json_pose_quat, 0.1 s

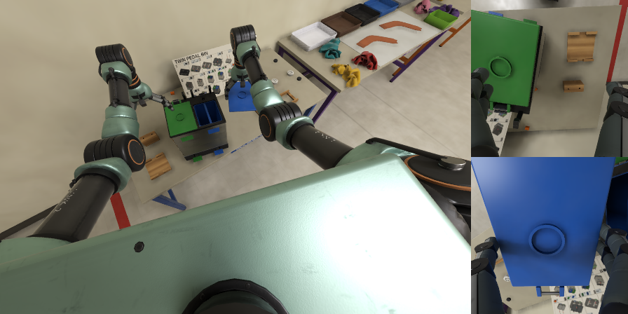R 657 -202 373, 0 -2 -100, 20 98 -2, 126, tips 0 -76 145, 12 69 146, -12 68 146. L 650 203 376, -7 0 -100, -21 98 1, 126, tips 0 84 141, 12 -83 141, -12 -83 142. Base. Camera 116 -18 920, 40 -11 -91, -27 -96 0
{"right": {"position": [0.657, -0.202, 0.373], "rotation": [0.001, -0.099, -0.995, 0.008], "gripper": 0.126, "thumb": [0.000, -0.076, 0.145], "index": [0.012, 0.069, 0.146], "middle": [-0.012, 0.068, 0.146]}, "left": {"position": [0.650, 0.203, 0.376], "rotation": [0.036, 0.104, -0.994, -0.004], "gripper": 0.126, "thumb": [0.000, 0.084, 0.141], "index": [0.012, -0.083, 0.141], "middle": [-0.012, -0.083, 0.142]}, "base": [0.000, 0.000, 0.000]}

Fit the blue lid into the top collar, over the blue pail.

{"right": {"position": [0.656, -0.200, 0.375], "rotation": [0.001, -0.099, -0.995, 0.009], "gripper": 0.112, "thumb": [0.000, -0.054, 0.151], "index": [0.012, 0.053, 0.149], "middle": [-0.012, 0.053, 0.149]}, "left": {"position": [0.648, 0.204, 0.376], "rotation": [0.036, 0.104, -0.994, -0.003], "thumb": [0.000, 0.083, 0.141], "middle": [-0.012, -0.083, 0.141]}, "base": [-0.003, 0.000, 0.104]}
